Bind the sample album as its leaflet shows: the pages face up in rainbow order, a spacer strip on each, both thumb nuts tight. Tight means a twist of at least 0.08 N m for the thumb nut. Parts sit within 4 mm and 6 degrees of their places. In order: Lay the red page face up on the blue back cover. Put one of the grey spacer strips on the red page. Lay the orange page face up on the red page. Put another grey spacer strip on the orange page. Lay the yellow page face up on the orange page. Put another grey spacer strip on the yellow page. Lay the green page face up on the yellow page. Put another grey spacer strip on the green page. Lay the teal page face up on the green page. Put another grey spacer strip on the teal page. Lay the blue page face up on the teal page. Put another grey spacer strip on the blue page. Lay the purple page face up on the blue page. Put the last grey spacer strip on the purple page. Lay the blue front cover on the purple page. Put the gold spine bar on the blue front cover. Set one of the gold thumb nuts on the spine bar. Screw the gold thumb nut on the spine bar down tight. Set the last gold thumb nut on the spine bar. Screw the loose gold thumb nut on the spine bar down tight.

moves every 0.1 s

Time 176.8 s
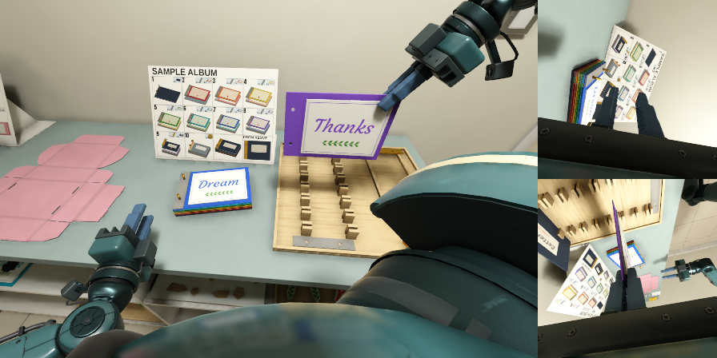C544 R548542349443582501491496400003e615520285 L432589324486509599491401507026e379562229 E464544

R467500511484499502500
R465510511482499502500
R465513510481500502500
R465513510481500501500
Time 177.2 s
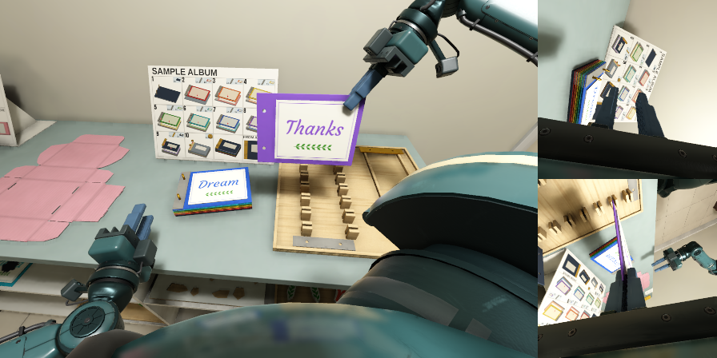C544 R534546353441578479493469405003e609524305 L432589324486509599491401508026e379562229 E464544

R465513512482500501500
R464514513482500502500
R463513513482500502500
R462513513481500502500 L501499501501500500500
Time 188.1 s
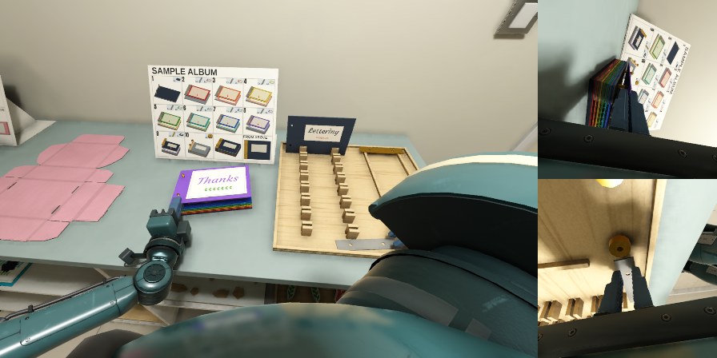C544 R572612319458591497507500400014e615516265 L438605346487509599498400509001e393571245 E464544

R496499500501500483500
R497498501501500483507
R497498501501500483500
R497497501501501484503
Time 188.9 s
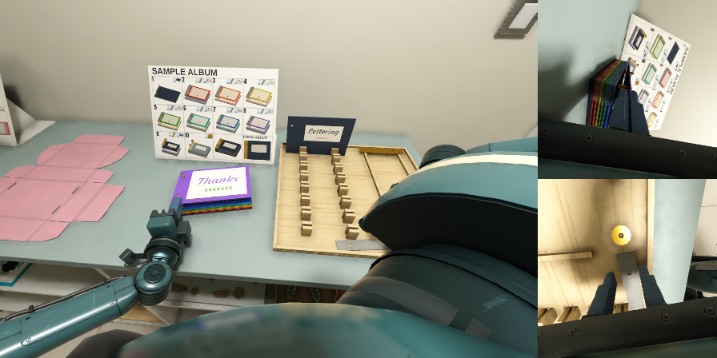C544 R570610320500600500506500400033e613509280 L438606346487509599498400509001e393571245 E464544

R500500500
hold
R500501500 L500499501500500500514
R501506500500502500500 L500498500500500500509
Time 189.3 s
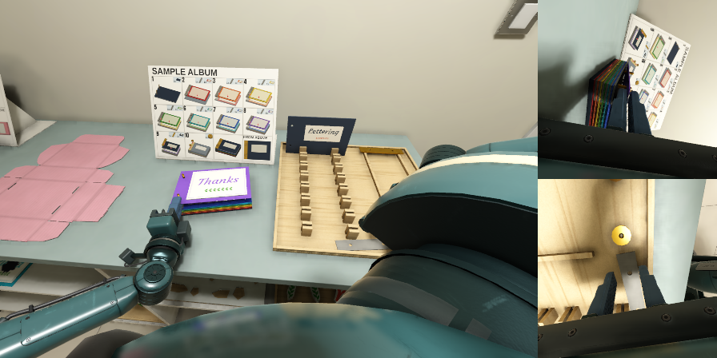C544 R570611320500600500506500400033e613509280 L438605346487509599498400509009e393571245 E464544

R501510499500504500500 L500497500
R501510500 L500498499
R500508500 L500499498
R500505500 L501499490
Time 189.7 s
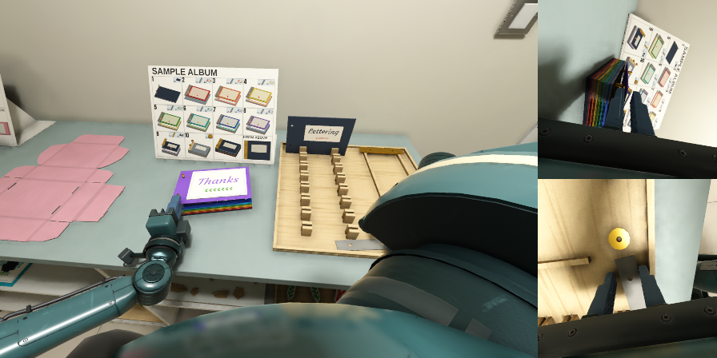C544 R570615320499600500503500400033e613511282 L439604345487509599498400509010e392571245 E464544

R500503500 L502499481
L503496471
L501491466500499499511
L492479467501499497500e481489478
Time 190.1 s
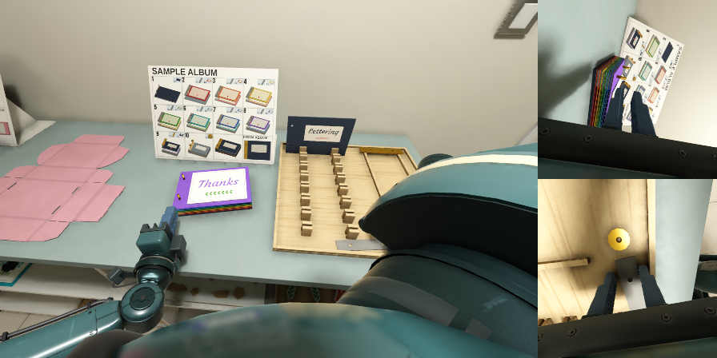C544 R570615320499600500503500400033e613511283 L439602333487510599497400509016e388571239 E464544

L483469471501499496514
L480468478501499496500
L484475485501499497500
L491487493501499498500
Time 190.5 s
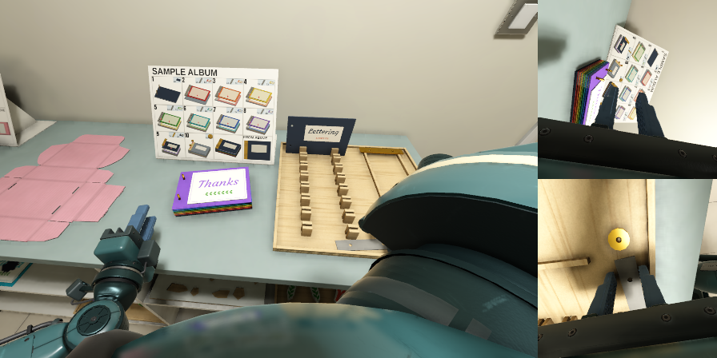C544 R570615320499600500503500400033e613511283 L432590324486509599492401508026e380564230 E464544

hold
hold
hold
R500502500 L500499500
R500504500
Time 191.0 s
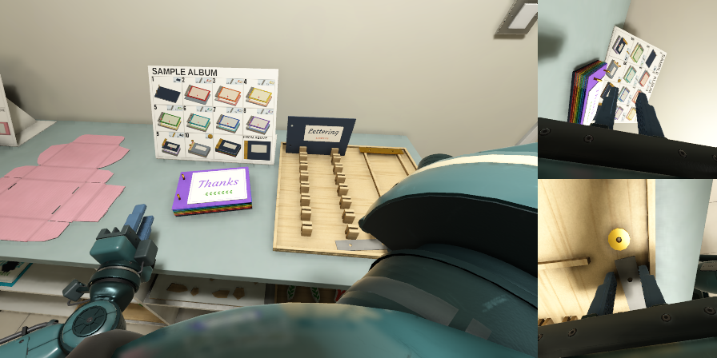C544 R570615320499600500503500400033e613511283 L432590324486509599491401507026e380563229 E464544

hold
R500502499
hold
hold
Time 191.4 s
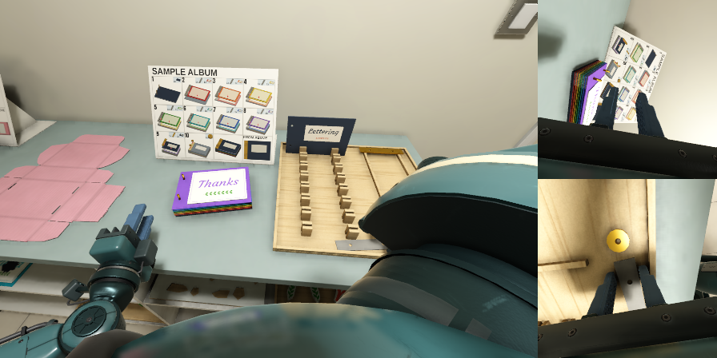C544 R570616319500600500503500400033e613511284 L432589324486509599491401507026e379563229 E464544

R499500499
R499500499499500500486
hold
hold
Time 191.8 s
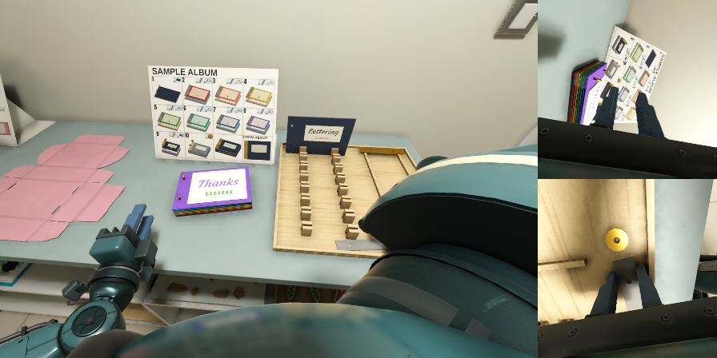C544 R570616319500600499503499400027e613512284 L432589324486509599491401507026e379563229 E464544

hold
R501498500
R501493500
R500488500
R500484500
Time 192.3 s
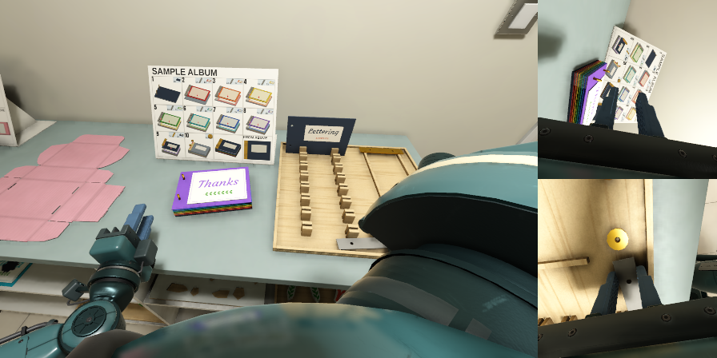C544 R570614319500600499503499400027e613510282 L432589324486509599491401507026e379563229 E464544

R500482501e500495486
R501482500e500496485
R500486500
hold
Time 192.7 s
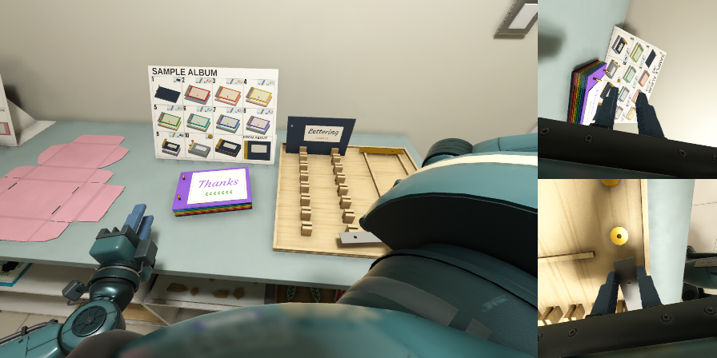C544 R570607319500600499503499400027e613508277 L432590324486509599491401507026e379563229 E464544

R500499500
hold
hold
R495493508500496499500
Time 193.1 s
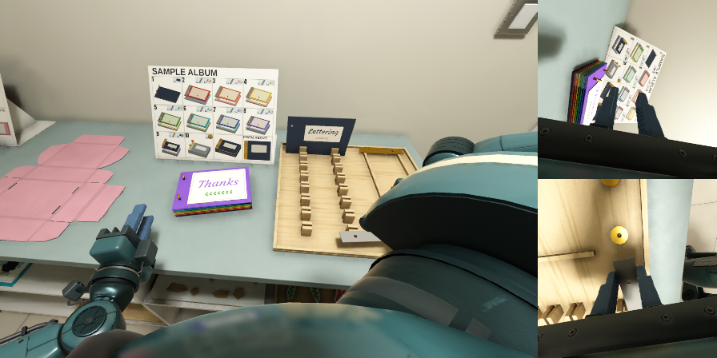C544 R570606319500600499503499400027e613508276 L432590324486509599491401507026e379563229 E464544

R488486517500491500500
R478483523500486500500
R471484524500483500500
R463487522500481500500
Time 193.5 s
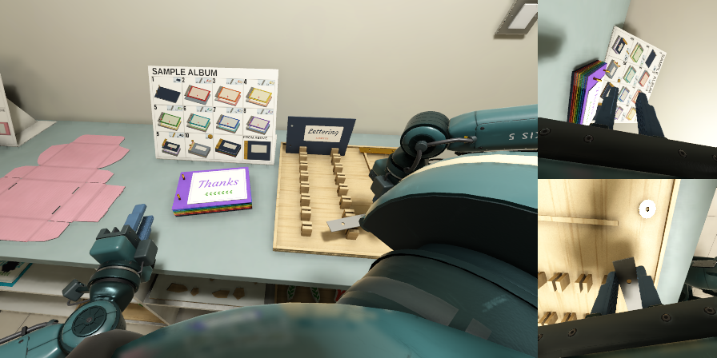C544 R560599329501600499524499403027e613512285 L432590324486509599491401507026e379563229 E464544

R458491519500481501500
R455494516500482501500
R455495516501482500500
R455495516501482500500
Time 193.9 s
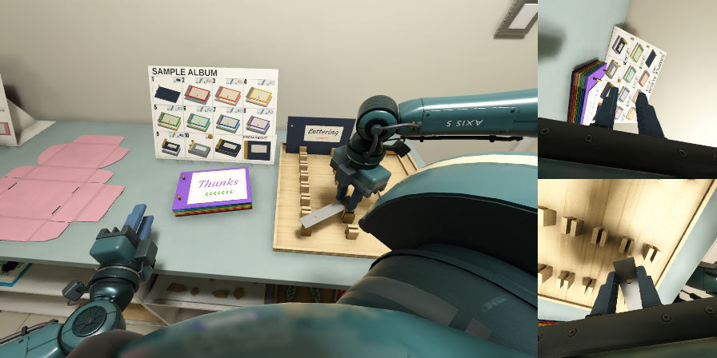C544 R541596336500600499549499413027e609524305 L432590324486509599491401507026e379563229 E464544

R456495516500481500500
R455495515500481500500
R453496515500482501500
R453497515500482501500
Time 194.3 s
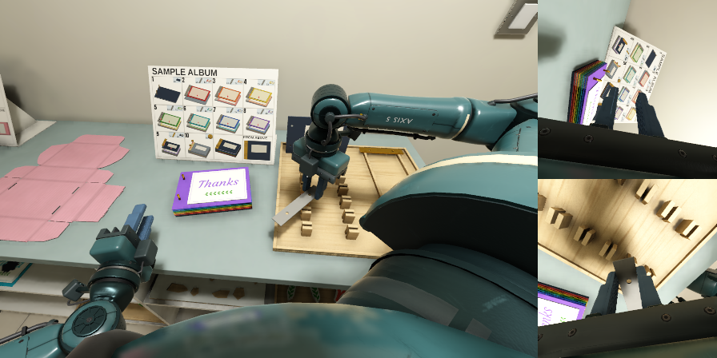C544 R522595343500600499571499429027e596540324 L432590324486509599491401507026e379563229 E464544

R453498516500482500500e455528535
R452500517501482500500
R450501519501482500500
R450503519500482500500
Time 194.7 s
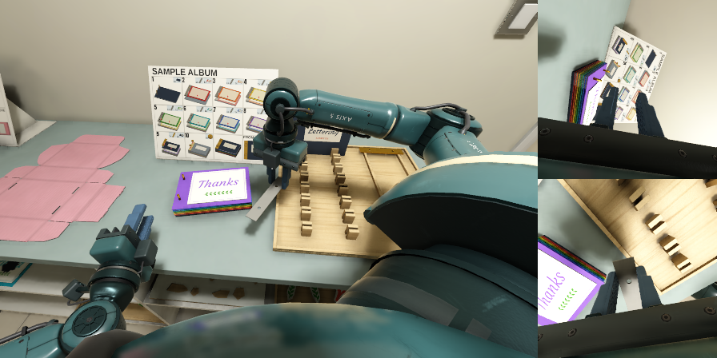C544 R501595351501600499587499451027e576551337 L432590324486509599491401507026e379563229 E464544

R450505519500483501500
R450506519501485501500
R450506520501485501500
R450507520501485501500
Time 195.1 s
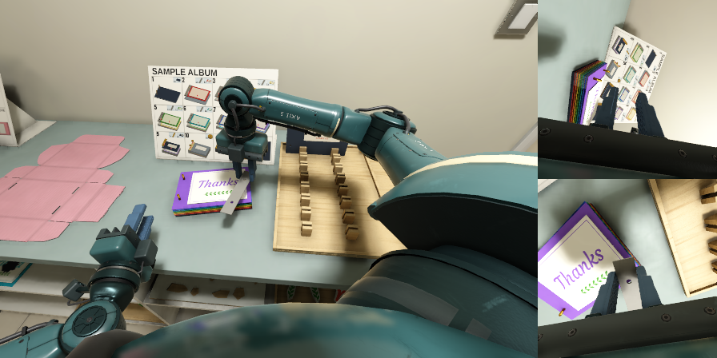C544 R480597359501600499596499472027e554556344 L432590324486509599491401507026e380563229 E464544

R450509520501486501500
R450509519500486501500
R450508520500486501500
R451507520501485501500
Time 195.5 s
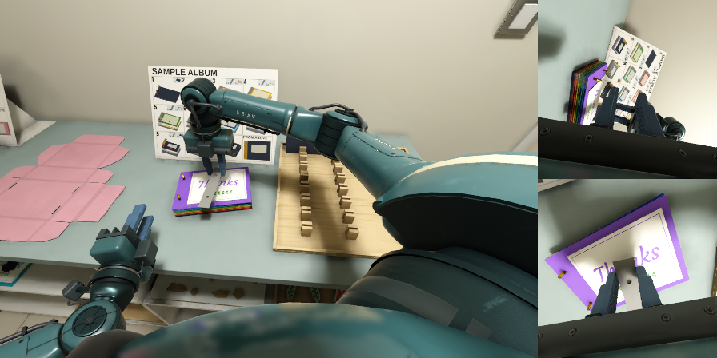C544 R459600367501600498600499493027e532555345 L432590324486509599491401507026e380563229 E464544

R452507519501486501500
R458507516501488501500
R466505513501490501500
R478503510501493501500
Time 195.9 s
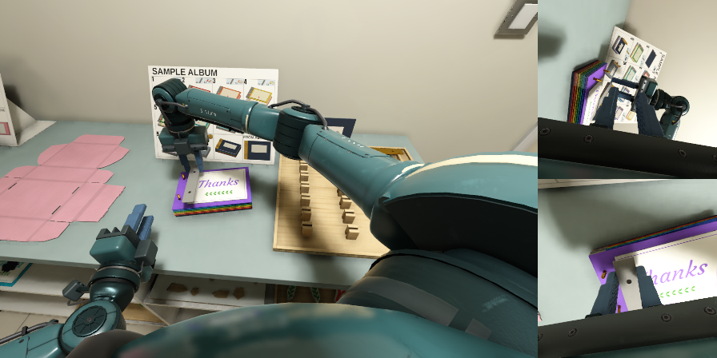C544 R442602373501600499600500510027e511551340 L432590324486509599491401507026e380563229 E464544

R487502506 L500500500
R493502504501499500500
R496501503
hold
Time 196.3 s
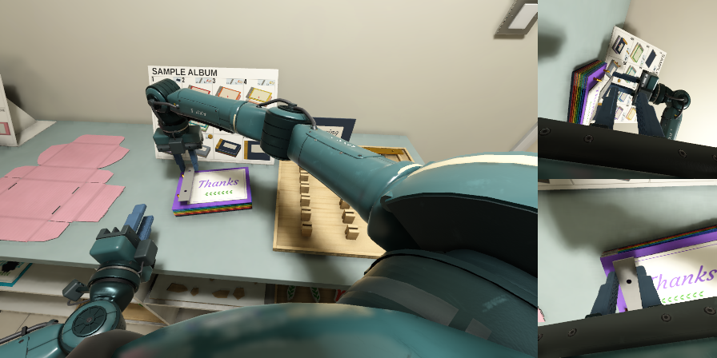C544 R439603375501600500599499512027e505550338 L432590324486509599491401507026e380563229 E464544

R500500501500500501500
hold
hold
R495501499
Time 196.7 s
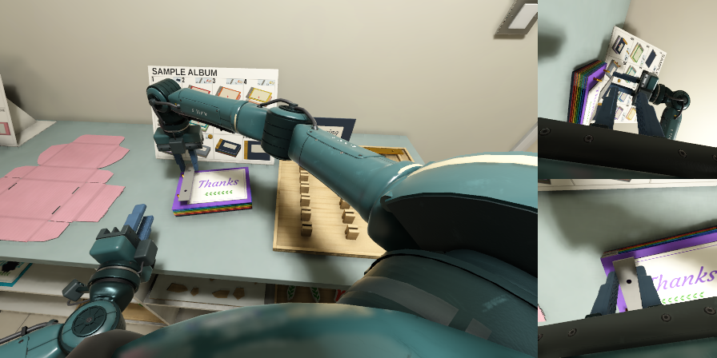C544 R439603375500600500599500512027e506550338 L432590324486509599491401507026e379563229 E464544

R489502498499500499500
R486501498
R487501498500500499500
R493502499
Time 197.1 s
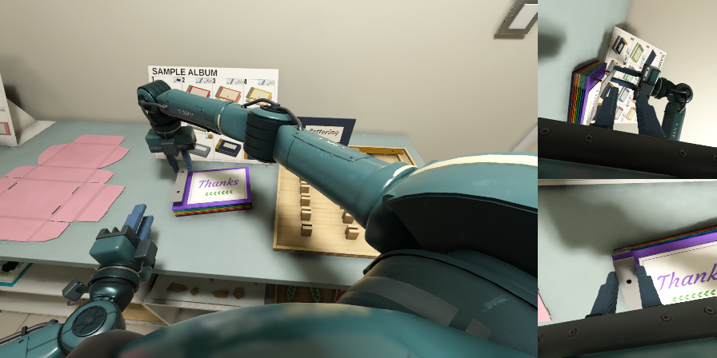C544 R434604374501600499599499512027e498548334 L432590324486509599491401507026e379563229 E464544

R497503500
R500503501
R500503501
R499502500
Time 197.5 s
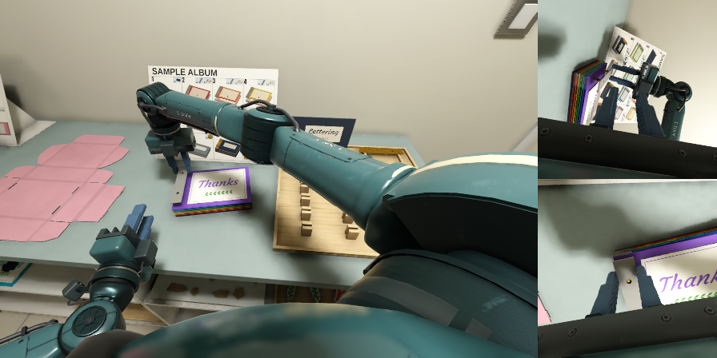C544 R434605374501600499599499512027e496548333 L432590324486509599491401507026e379563229 E464544

R499502499
hold
R501501500
R501501500
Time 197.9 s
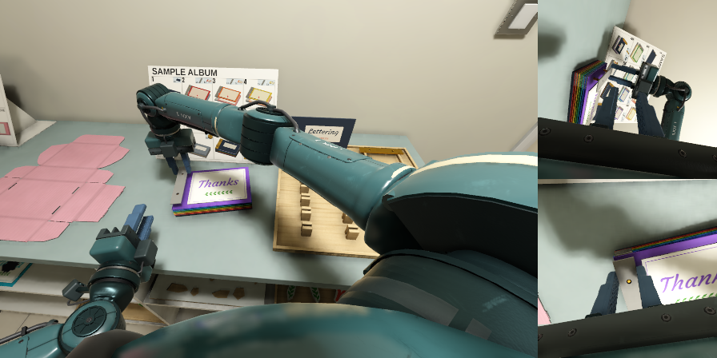C544 R434605374501600499599499512027e496548333 L432590324486509599491401507026e379563229 E464544

R500502500
hold
R499502500
R500502500
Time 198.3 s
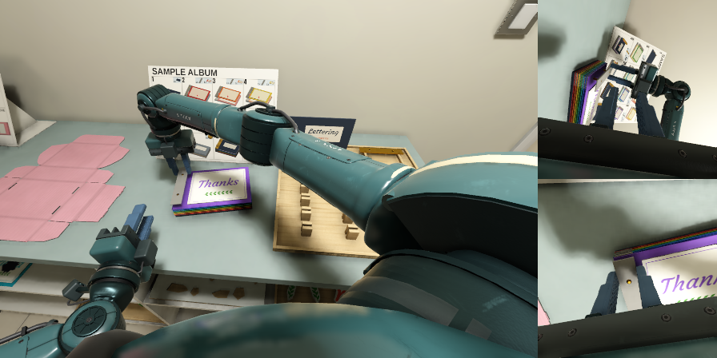C544 R434606374501600499599499512027e496548333 L432590324486509599491401507026e379563229 E464544

R500502499
R501502500
R500501500
R500500500
hold
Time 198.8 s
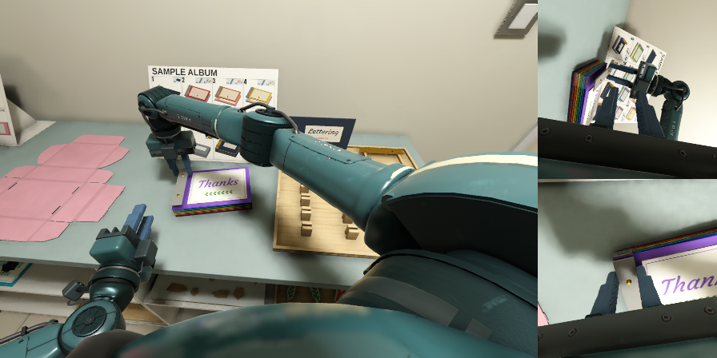C544 R434607374501600499599499512027e496549333 L432590324486509599491401507026e379563229 E464544

R500500500
R500504500
R500508500500500500515
R500507500500500500509
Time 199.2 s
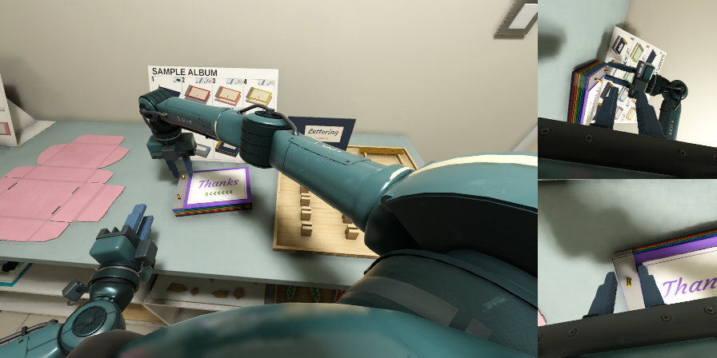C544 R434609374501600499599499512035e496549332 L432590324486509599491401507026e379563229 E464544

hold
R500500500
R500498500
R502487501
R505475502499502501500
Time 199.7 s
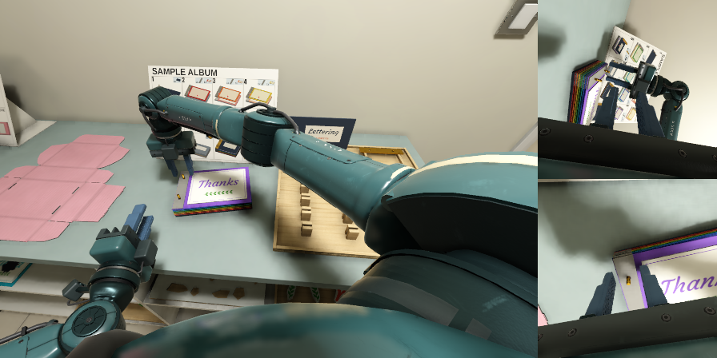C544 R434605374501600499599499512036e497549333 L432590324486509599491401507026e380563229 E464544

R518469506498508502500
R532471509496513504500
R542473512496516505500
R545475511495517505500
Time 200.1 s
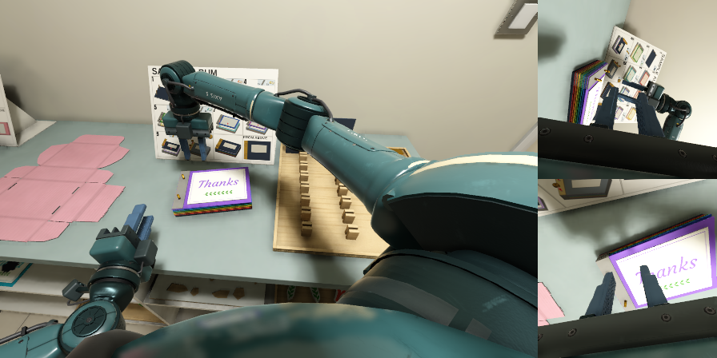C544 R448593378494600495600505493036e513547342 L432590324486509599491401507026e379563229 E464544

R545476510495517505500
R545476509494517505500
R544475510494517505500
R544474510495518505500e542500504
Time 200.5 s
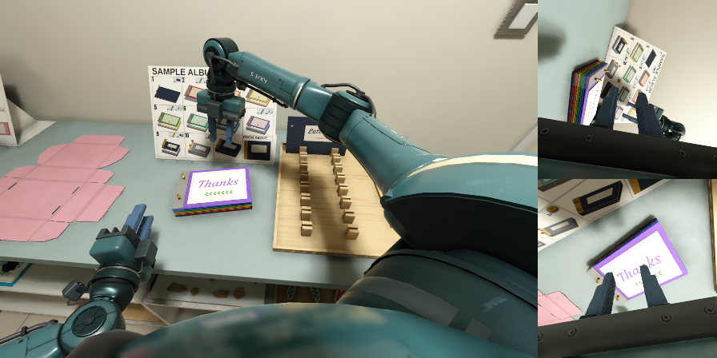C544 R467583382485598490594511468036e534547347 L432590324486509599491401507026e379563229 E464544

R543475510495518505500
R544478510495517505500
R543480511495517505500
R543483512495517505503
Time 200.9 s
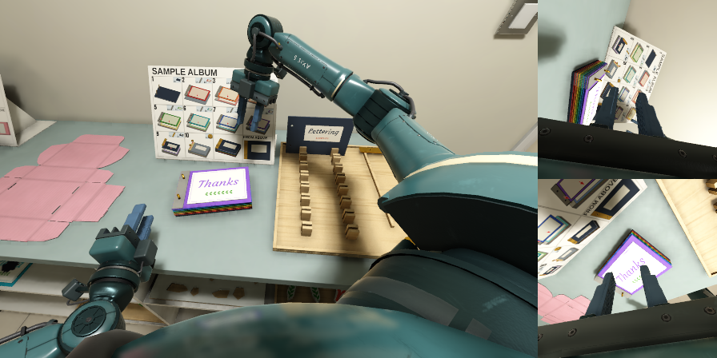C544 R485574386474596489581515444036e551546346 L432589324486509599491401507026e379563229 E464544

R543486512495517505500
R543490512495517505495
R542495513495517505500
R542499513495517505497
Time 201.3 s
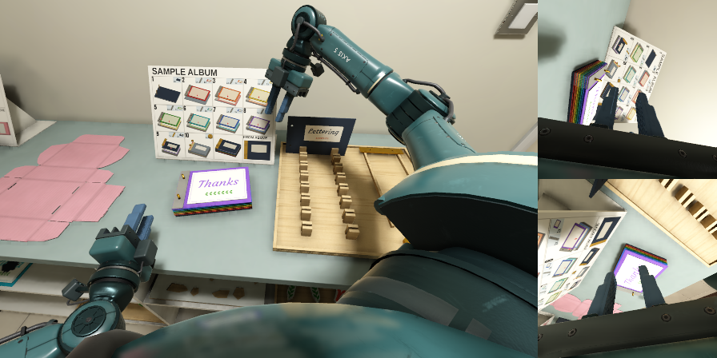C544 R503570391464593490564516424031e566546343 L432589324486509599491401507026e379563229 E464544

R542500512495517505500
R542500512495517504500
R542501512495517505500
R541501513496517505497
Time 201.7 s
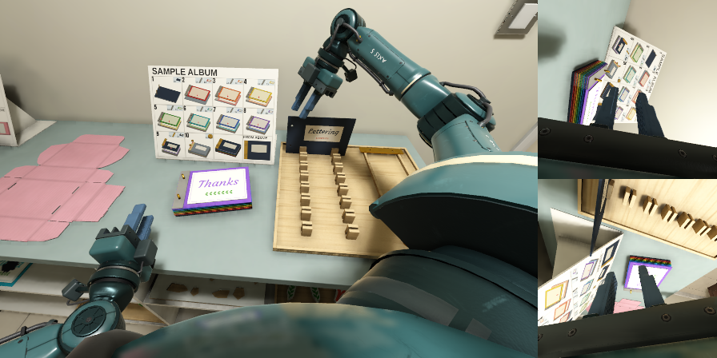C544 R521571396455589493542514410028e578545338 L432590324486509599491401507026e379563229 E464544

R542502513496517505500
R541502513495517505500
R542502513495517505500
R542500513495517505496
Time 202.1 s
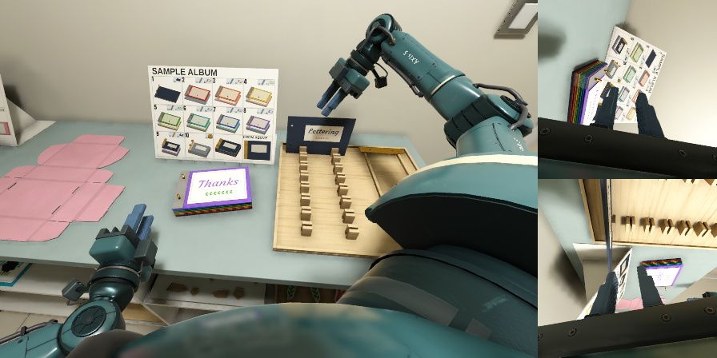C544 R539571401448585499517510402024e587543332 L432590324486509599491401507026e379563229 E464544

R543499513496517505500
R542499513496516504500
R536499510496514503500
R526499507497510503500
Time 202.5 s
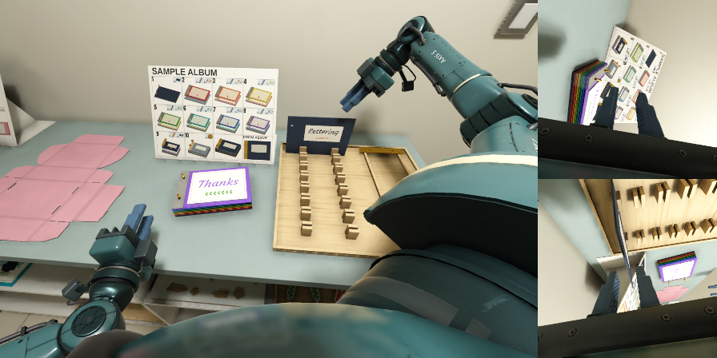C544 R554571405443582506495504400024e591541329 L432589324486509599491401507026e379563229 E464544

R514500504499506502500
hold
hold
hold
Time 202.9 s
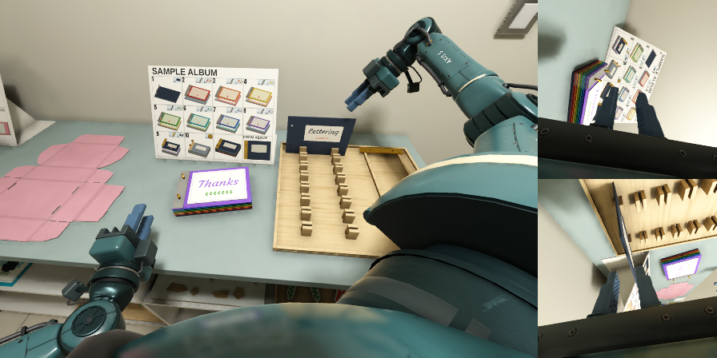C544 R557571406443581508491504400024e592541328 L432589324486509599491401507026e379563229 E464544

hold
hold
R499512499500500500503
R499524499500500500496
R500530499
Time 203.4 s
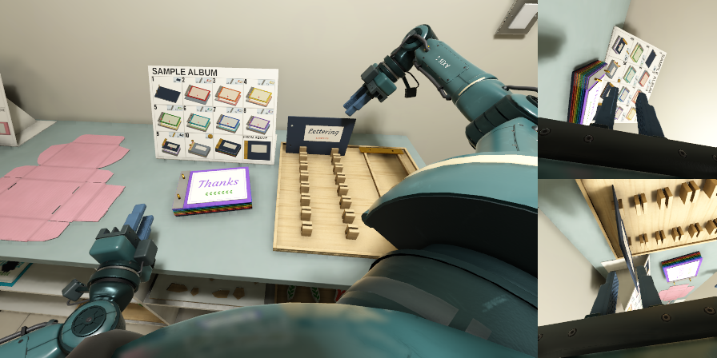C544 R556576406443582508491504400025e592542327 L432589324486509599491401507026e379563229 E464544

R500528499
R500521499
R501513499
R501507500
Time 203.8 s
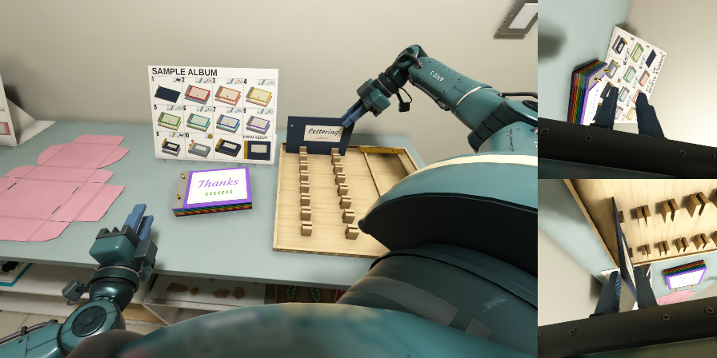C544 R556584405443581508491504400020e594543326 L432589324486509599491401507026e379563229 E464544

R500504500
hold
hold
R500500500500500500480
